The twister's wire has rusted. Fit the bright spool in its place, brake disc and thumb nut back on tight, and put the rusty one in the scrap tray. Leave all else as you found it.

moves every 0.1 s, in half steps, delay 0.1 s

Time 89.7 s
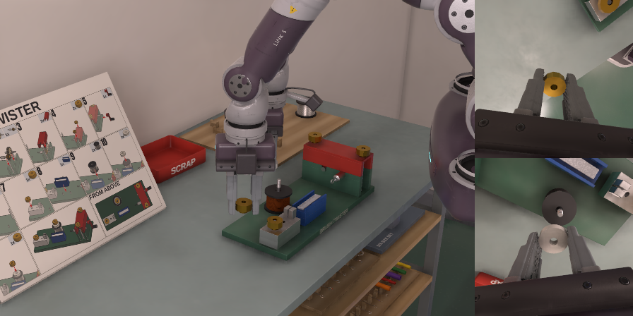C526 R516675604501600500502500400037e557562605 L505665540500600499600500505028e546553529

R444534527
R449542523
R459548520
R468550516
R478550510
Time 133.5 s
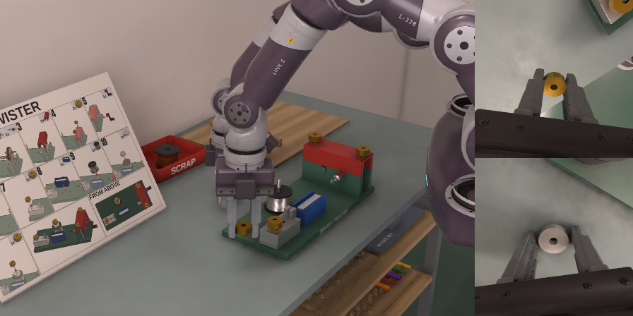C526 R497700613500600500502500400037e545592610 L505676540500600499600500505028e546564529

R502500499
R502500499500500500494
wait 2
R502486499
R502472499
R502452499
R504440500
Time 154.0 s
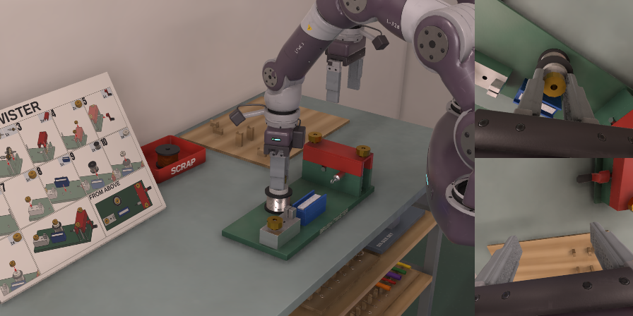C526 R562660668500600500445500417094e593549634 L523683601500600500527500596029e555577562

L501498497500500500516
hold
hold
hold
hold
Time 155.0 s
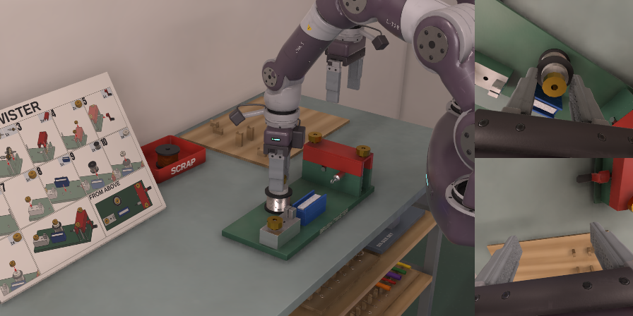C526 R562660668500600500445500417094e593549635 L523683600500600500519500598045e555577562

L501498497500382500500
L499498498500380500500
L499500498500380500500
L502500499500380500500
L504498498500380500500
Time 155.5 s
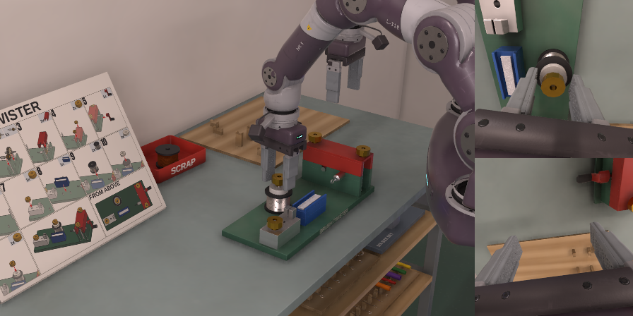C526 R562660668500600500445500417094e593549635 L523683601500600500422500562045e555577562

L504498498500380500500
L501498497500380500500
L501498497500382500500
L501498497500380500500
L501498497500380500500
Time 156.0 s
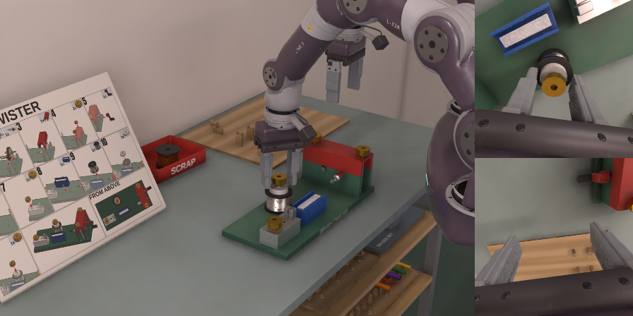C526 R562660668500600500445500417094e593549635 L523683601500600500410500456045e556577563

L501498497502382499500
L501498497503416501500
L501498497500464500500
hold
L502498499
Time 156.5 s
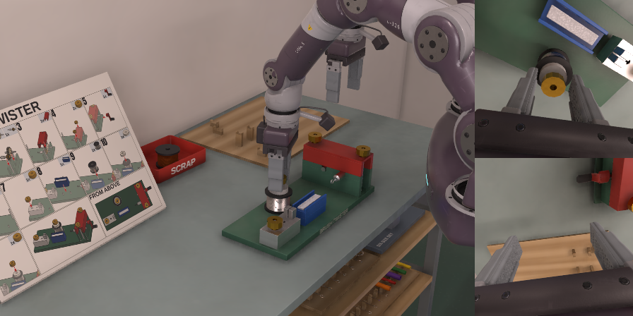C526 R562660668500600500445500417094e593549635 L523683600500600500472500404045e556577562

hold
hold
L503498496501500502496
hold
L501498497500500500496
hold
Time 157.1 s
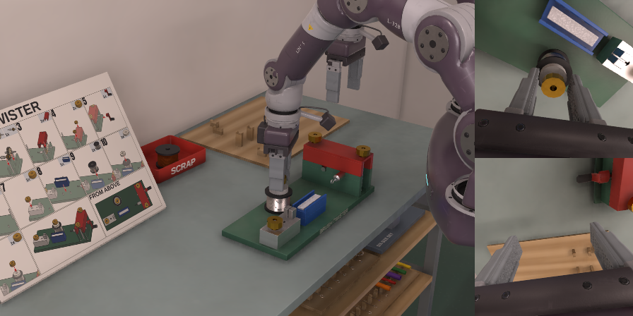C526 R562660668500600500445500417094e593549635 L523683600499600500472500404041e556577562

L500498500500500500496
hold
L501498497500500500496
hold
L501498497500500500496
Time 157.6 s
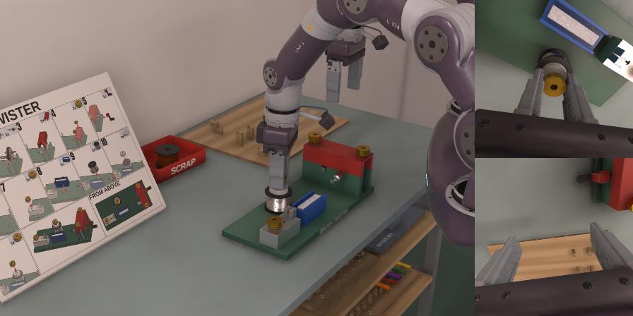C526 R562660668500600500445500417094e593549635 L523683601500600500472500404029e556577563

hold
hold
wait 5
L501500497500510500500
L501500497500540500500
L501500497500568500500
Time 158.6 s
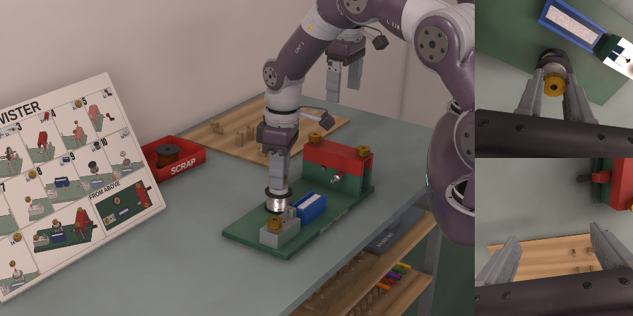C526 R562660668500600500445500417094e593549635 L523683600500600500465500406029e556577563

L504498498500578500500
L504498498500578500500
L503498496500580500500
L503498496500580500500
L501498497500580500500
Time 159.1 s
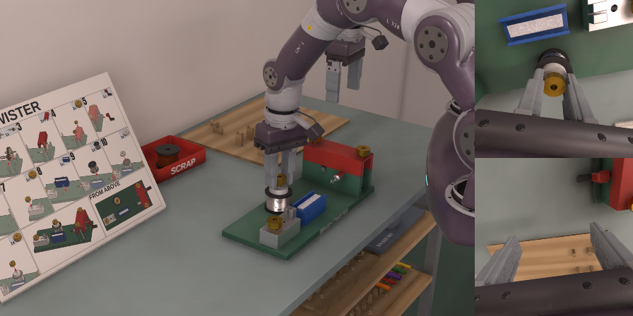C526 R562660668500600500445500417094e593549635 L523683601500600500411500454029e556577562

L501498497500580500500
L501498497500580500500
L502498499500580500500
L502498499500578500500
L502498499500580500500
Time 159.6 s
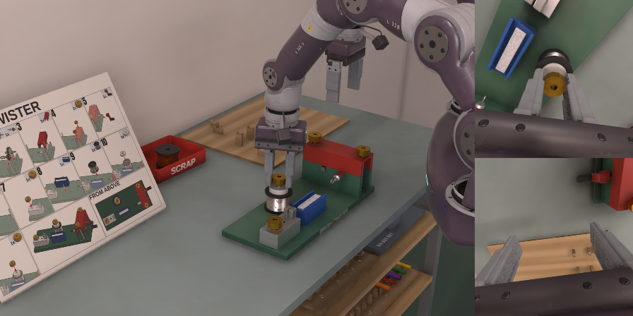C526 R562660668500600500445500417094e593549635 L523683601500600500404500526029e556577562

L502498499500578500500
L502498499500578500500
L501498497500580500500
L501498497500580500500
L501498497500580500500
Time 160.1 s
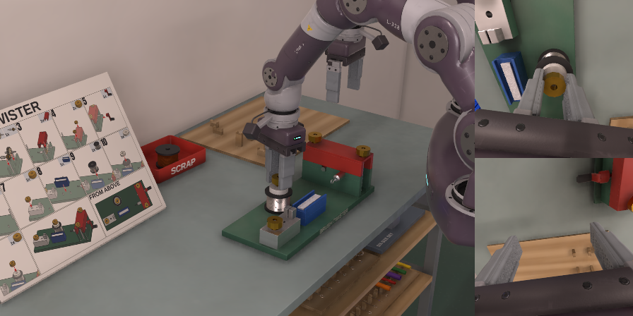C526 R562660668500600500445500417094e593549635 L523683601500600500453500589029e556577562

L501498497500580500500
L501498497500580500500
L502498499500580500500
L502498499500568500500
L502498499500538500500
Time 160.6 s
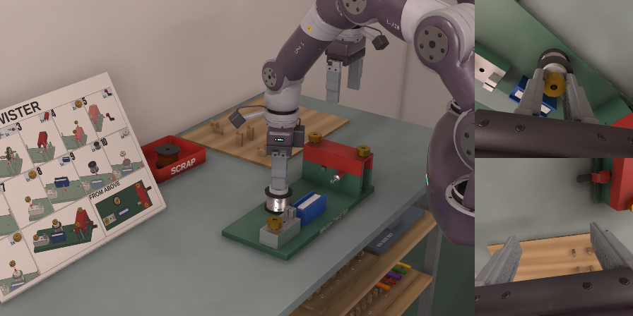C526 R562660668500600500445500417094e593549635 L523683601500600500518500598029e556577562

L501498497500514500500
hold
hold
L501498497500500500516
hold
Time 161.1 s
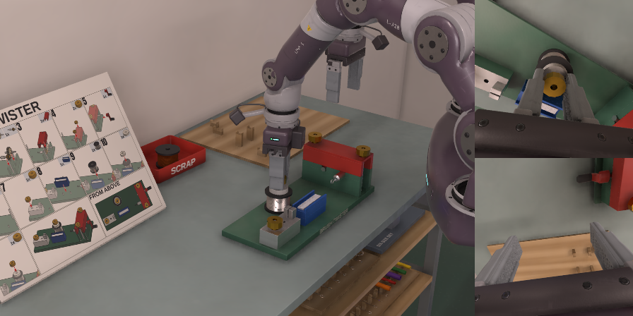C526 R562660668500600500445500417094e593549635 L523683601501600500529500596029e556577562

hold
hold
hold
L502498499500486500500
L502498499500440500500
L501498497500400500500
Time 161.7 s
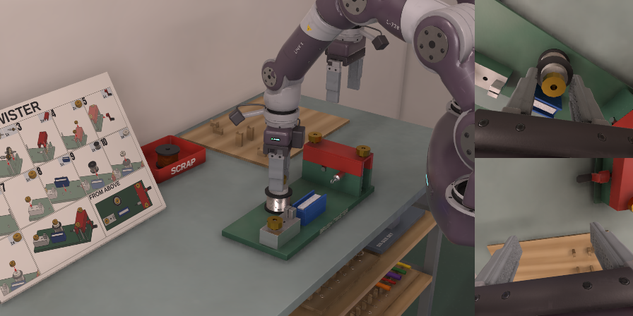C526 R562660668500600500445500417094e593549635 L523683601501600500519500598045e555577562

L503498496500384500500
L501498497500380500500
L502498499500380500500
L502498499500380500500
L501498497500380500500
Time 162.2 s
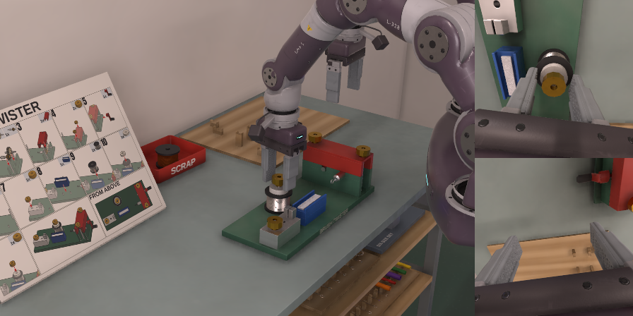C526 R562660668500600500445500417094e593549635 L523683601500600500422500563045e556577562

L501498497500380500500
L501500497500380500500
L502500499500380500500
L502498499500380500500
L501498497502380499500
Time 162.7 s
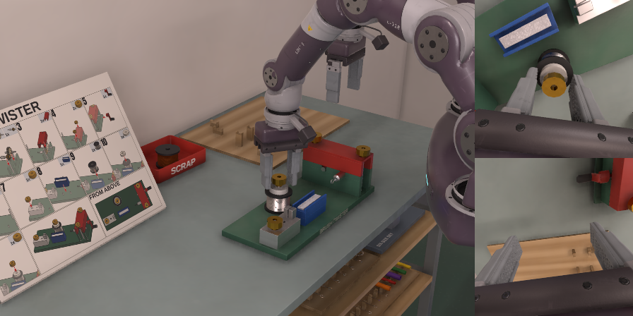C526 R562660668500600500445500417094e593549635 L523683601500600500410500457045e556577562

L501498497503380501500
L501498497500396500500
L501498497500440500500
L501498497500480500500
hold
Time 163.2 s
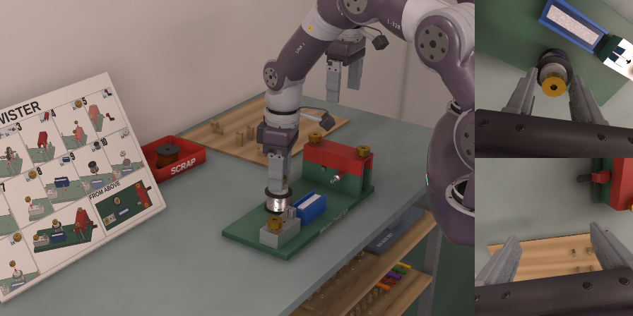C526 R562660668500600500445500417094e593549635 L523683600499600500471500404045e556577562

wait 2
L501498497500500500496
hold
L500498500500500500496
hold
L501498497500500500496
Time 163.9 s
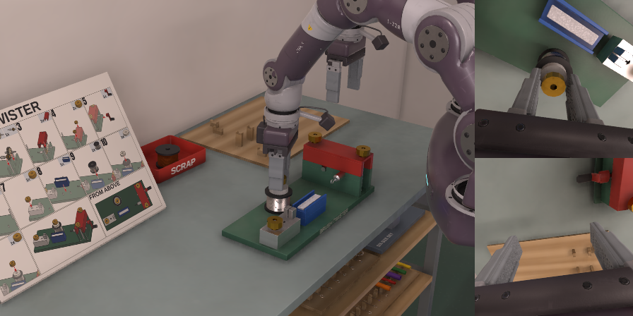C526 R562660668500600500445500417094e593549635 L523683601499600500471500404037e556577562

hold
L501498497501500502496
hold
L501498497500500500496
hold
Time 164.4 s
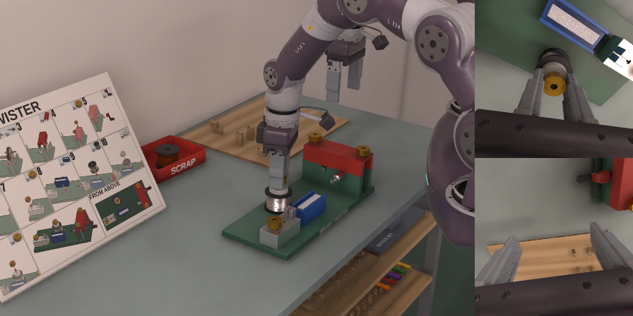C526 R562660668500600500445500417094e593549635 L523683601499600500471500404029e556577562

hold
hold
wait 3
L501498497500510500500
L502498499500540500500
L504498498500568500500
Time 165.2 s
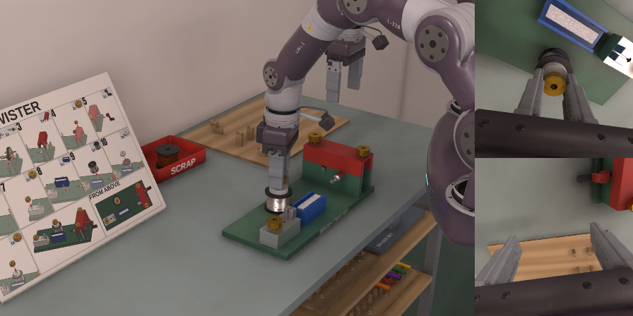C526 R562660668500600500445500417094e593549635 L523683601499600500465500406029e556577562

L504498498500578500500
L504498498500580500500
L503498496500580500500
L501498497500580500500
L501498497500578500500
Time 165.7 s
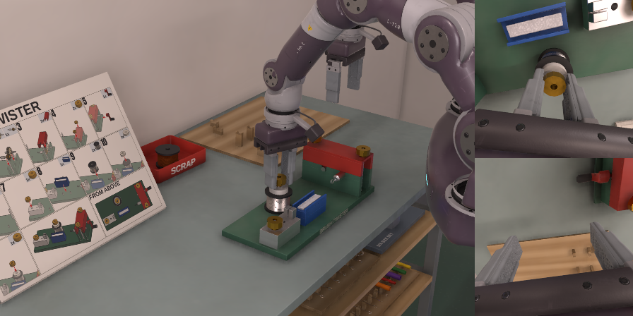C526 R562660668500600500445500417094e593549635 L523683601499600501411500454029e556577562

L501498497500578500500
L503498496500578500500
L503498496500580500500
L503498496500580500500
L502498499500578500500
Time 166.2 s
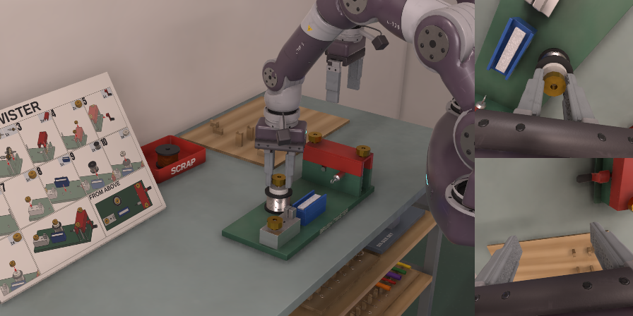C526 R562660668500600500445500417094e593549635 L523683601500600501404500527029e556577562

L502498499500578500500
L502498499501580502500
L501498497501580502500
L501498497500580500500
L501498497500580500500
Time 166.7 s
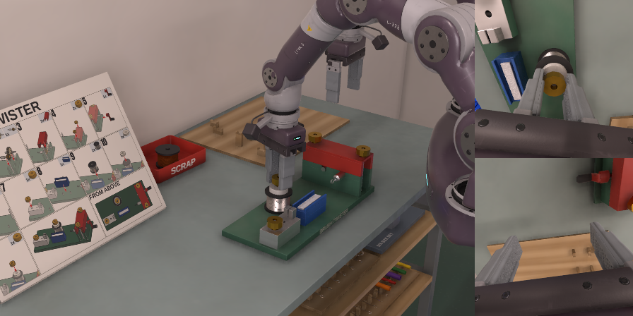C526 R562660668500600500445500417094e593549635 L523683601501600501447500585029e556577562

L501498497501580502500
L501498497501578502500
L501498497500580500500
L501498497500570500500
L501498497501540502500
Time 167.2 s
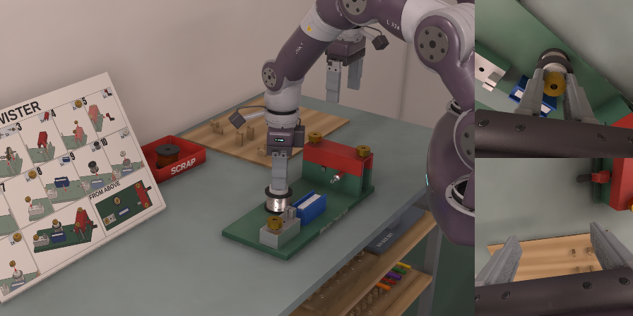C526 R562660668500600500445500417094e593549635 L523683600501600500524500597029e556577562

hold
L502498499500502500500
hold
hold
L501498497500500500516
hold
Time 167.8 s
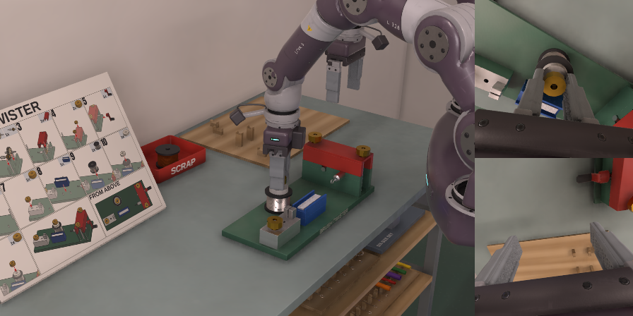C526 R562660668500600500445500417094e593549635 L523683600501600500529500596029e556577562

hold
hold
hold
L502498499500486500500
L502498499500440500500
L501498497500398500500
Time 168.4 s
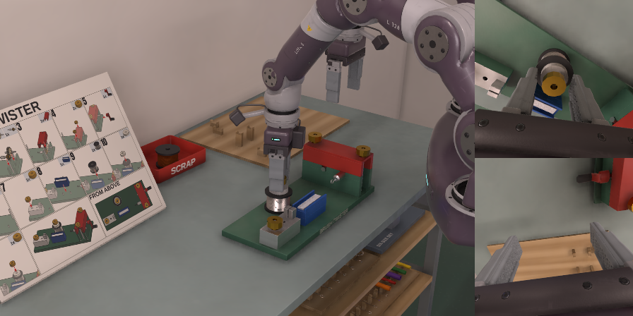C526 R562660668500600500445500417094e593549635 L523683601501600500520500598045e556577562

L501498497500382500500
L501498497500382500500
L501498497500380500500
L501498497500380500500
L502500499500380500500
